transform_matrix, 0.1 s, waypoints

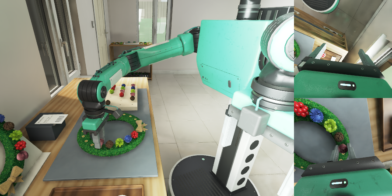R 666 18 64, 0 0 -100, 51 86 0, 28. L 417 402 252, 0 0 -100, 0 100 0, 110. Base. Camera 677 544 485, -32 -84 -43, -94 35 1
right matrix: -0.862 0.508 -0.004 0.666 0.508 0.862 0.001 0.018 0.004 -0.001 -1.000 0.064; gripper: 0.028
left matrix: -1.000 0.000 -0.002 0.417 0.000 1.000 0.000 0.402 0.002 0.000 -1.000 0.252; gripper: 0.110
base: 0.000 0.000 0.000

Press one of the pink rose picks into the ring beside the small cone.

right matrix: -0.862 0.507 0.000 0.667 0.507 0.862 0.002 0.018 0.002 0.002 -1.000 0.058; gripper: 0.000
left matrix: -1.000 0.000 -0.001 0.417 0.000 1.000 0.001 0.401 0.001 0.001 -1.000 0.253
base: 0.000 0.000 0.001
